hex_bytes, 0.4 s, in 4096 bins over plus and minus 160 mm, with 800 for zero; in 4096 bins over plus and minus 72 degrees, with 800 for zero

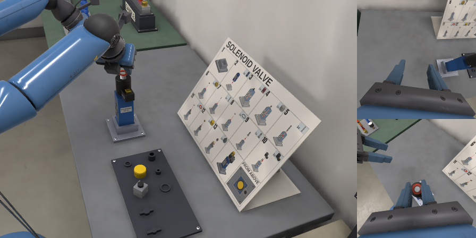R -120 488 808, 9 77 63, 99 0 -14, 26. L -203 533 986, 64 76 8, 12 0 -99, 58. Base. Camera 709, 4 63 77, 100 -7 0

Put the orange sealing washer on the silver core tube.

7AA801860800800800FFF800800800800800800622800800800
